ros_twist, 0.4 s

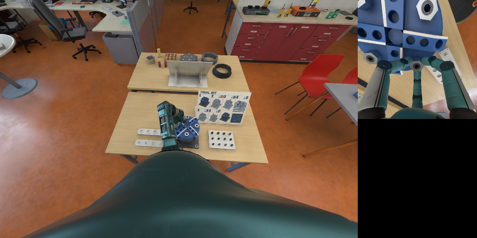R 525 -33 199, 1 0 -100, -25 97 0, 22, tips 0 -21 152, 16 9 152, -16 9 152. Camera 97 -7 961, 53 -5 -85, -9 -100 0

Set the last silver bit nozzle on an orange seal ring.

twist: {linear: {x: 0.004, y: -0.002, z: 0.000}, angular: {x: 0.00, y: 0.00, z: -0.72}}
gripper: {position: 0.008}
thumb: {thumb_x: 0.000, thumb_y: 0.000, thumb_z: 0.000}
index: {index_x: 0.000, index_y: 0.000, index_z: 0.000}
middle: {middle_x: 0.000, middle_y: 0.000, middle_z: 0.000}
